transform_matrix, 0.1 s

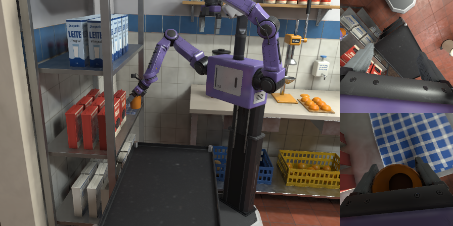R 474 -482 1031, 37 -52 -77, -82 -58 0, 77. L 293 -18 1492, 0 0 -100, 0 100 0, 94. Camera 1513 1101 1651, -61 -71 -35, -76 65 3
right matrix: 0.443 -0.815 0.372 0.474 -0.628 -0.579 -0.520 -0.482 0.640 -0.003 -0.769 1.031; gripper: 0.077
left matrix: -1.000 -0.001 0.000 0.293 -0.001 1.000 -0.001 -0.018 0.000 -0.001 -1.000 1.492; gripper: 0.094

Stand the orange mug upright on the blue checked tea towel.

right matrix: 0.434 -0.820 0.372 0.489 -0.628 -0.572 -0.528 -0.546 0.646 -0.004 -0.763 1.027; gripper: 0.075
left matrix: -1.000 -0.001 0.001 0.293 -0.001 1.000 -0.001 -0.018 -0.001 -0.001 -1.000 1.492
